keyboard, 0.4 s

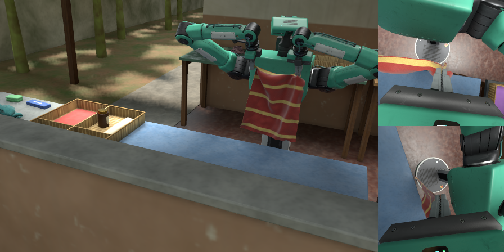R 340 492 1839, 17 91 38, 36 -42 83, 2. L 552 492 1746, 17 91 38, 92 0 -40, 3. Base. Camera 903, 1 41 91, 100 -2 0

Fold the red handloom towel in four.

R> d1 f22 w5 L> d3 f22 w4
